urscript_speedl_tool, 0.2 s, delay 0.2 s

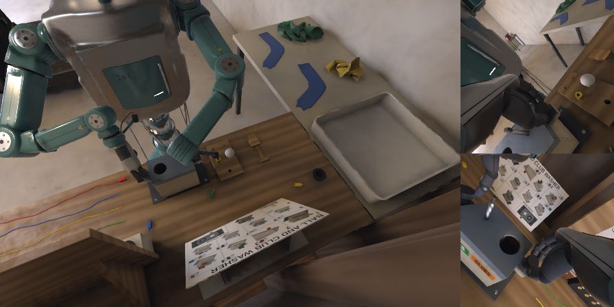R -316 689 335, 0 100 0, 50 0 -86, 22, tips 15 28 124, 24 66 125, 7 64 124. L -131 690 414, 0 100 0, 18 0 -98, 22, tips 13 -29 124, 24 -66 125, 6 -66 125. Base. Camera 863, 0 86 51, 100 0 0

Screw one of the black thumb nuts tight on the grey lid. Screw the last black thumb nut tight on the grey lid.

speedl(in_tool([0.003, -0.003, 0.001, 0.03, -0.02, -1.95]), a=5) # right
rq_move(185) # right
set_thumb([0.000, -0.007, 0.001]) # right
set_index([0.001, 0.007, 0.002]) # right
set_middle([-0.001, 0.006, 0.001]) # right
speedl(in_tool([0.002, 0.000, -0.001, -0.01, 0.00, -1.96]), a=5) # left
rq_move(184) # left
set_thumb([0.001, 0.010, 0.001]) # left
set_index([-0.003, -0.008, 0.000]) # left
set_middle([0.000, -0.005, 0.001]) # left
set_base([0.000, 0.000, 0.00])
